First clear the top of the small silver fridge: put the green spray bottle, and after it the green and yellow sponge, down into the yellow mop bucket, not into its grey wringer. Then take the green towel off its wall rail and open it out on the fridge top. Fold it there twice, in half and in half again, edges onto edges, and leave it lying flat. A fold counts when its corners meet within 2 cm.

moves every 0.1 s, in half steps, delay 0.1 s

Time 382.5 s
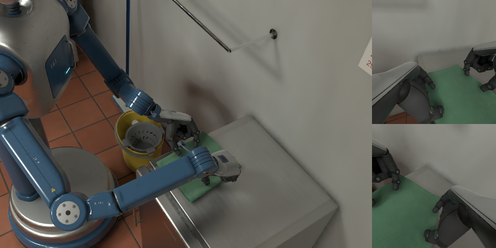C548 R541822467494600507581500559036t521527677i522606678m509562605r486557594l470555585e420783408 L514823503530583453415500447036t521473676i522393678m509438605r486443594l469444585e433832606

hold
R500498503 L500500503
R500500503 L500502503
R500504503 L498504501
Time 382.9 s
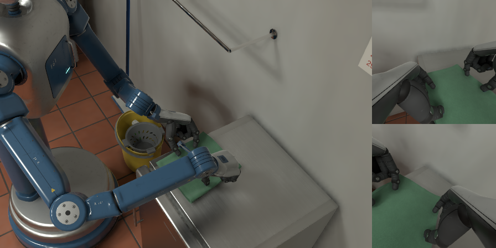C548 R541823467495600507581500559036t521527677i522606678m509562605r486557594l470555585e420783408 L514823503530583452415500447036t521473676i522393678m509438605r486443594l469444585e433832606

R497506502 L498506501t500501500
R497508502 L498508501i499501500
R498508501
R500510503t500502500i499499500 L500506503t499498500
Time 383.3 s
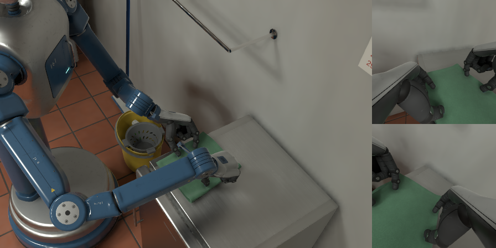C548 R541824467495600507581500559036t521527677i522606678m509562605r486557594l470555585e420784409 L513824503530583452415500447035t522473676i522394678m509438605r486443594l469444585e432833607

Ri499500500 Lt499500500i500499500
Rt501509499i501494500m500500498r500500498l500500499 Lt500490499i501509499m500500498r500500498l501500498
Rt501517497i501487498m500499495r500500496l501500496 L498508501t500480497i502519497m500500495r500500496l501499496
R498508501t502523495i502479496r500500496 Lt501473494i503526494r500500496
Rt502524494i503477494m500500495r500500496l501501496 Lt500477494i502522494m500500495r500500496l501499496
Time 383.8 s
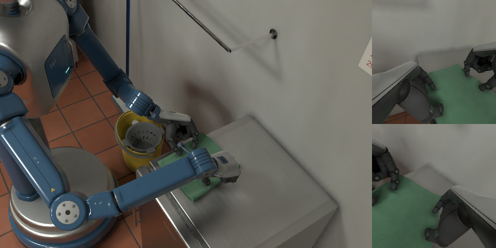C548 R541824468495600507581500559026t522534676i522601677m509562603r486557592l470555583e420784409 L513824503530583452415500447023t524464676i523402677m509438603r486443592l470444583e432833607

Rt501518496i502483496m500500495r500500496l501501496 Lt499486497i501513497m500500496r500500496l501499497
Rm500500496r500500496 L500502503t499495500i500505500m500500496r500499496l501499497
R497504502t500504500i500496500m500500496r500501496l500501497 L500504503t498499501i499501501m500500496r500499496l500499497
R498506501t499501501i499500501m500500496r499501496l500501497 Lt498501502i499499502m500500496r500499496l500500497
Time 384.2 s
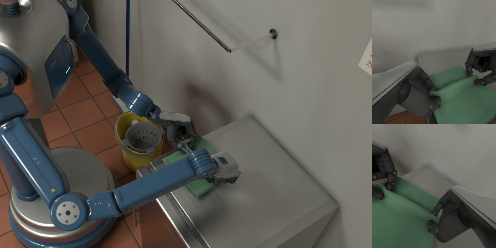C548 R541825468495600507581500559000t523553672i524583674m509561596r486557587l470557578e420784409 L514825503530583452415500447000t524447672i524419674m509438597r486443587l470442578e432833607

R498506501t499498502i499502502m500500496r499501496l500501497 L498506501t498503502i499497502m500500496r500499496l500499497
Rt499496502i499503502m500501496r499501496l500501497 Lt498504502i499496502m500499496r500499496l500499497
Rt499496502i499503502m500501498r500501498 L498508501m500499498r499499498
R497510500t499494502i499504502m500500502r500500502l501500501 Lt498506502i499495502m500500502r500500502l501501501
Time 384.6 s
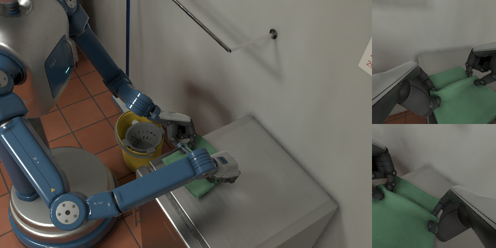C548 R541825468495600507581500559000t523552674i523584676m509561591r486558582l470558574e420784409 L513824503530582452415500447000t524448674i523417675m509438591r486441582l469441574e432833607

Rt499491502i499507502m500500506r500501506l501499505 Lt497510502i498492502m500504506r500501508l501503504
R497510500t498488502i498509502m500500513r500499507l501498509 Lt497512502i498490502m499501508l501503509
Rt498488502i498509502 Lt497512502i498490502m499500507
R498510501t499489502i498509501r500500503l500500504 L501508502t497511502i498490502m500499505r500500503l500501505
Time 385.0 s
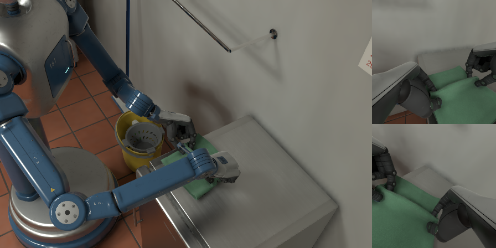C548 R541825468495600507581500559006t522547675i523588677m509561597r486558587l470557579e420784409 L513824503530582452415500447005t524453675i523413677m509440596r486442588l470444579e432833607

R498510501t499490502i498508501m500500503r500500503l500500503 Lt496510502i498491502m500500503r500500503l500500503
Rt499491502r500500503 Lt496508501m500500503r500500503
R497510500t499498501i499503501r500499504l500499502 L498508501t497501501i499497501m500499505r500500503
R497508500t500501500i500501500 Lt498496500i500501500m500499504
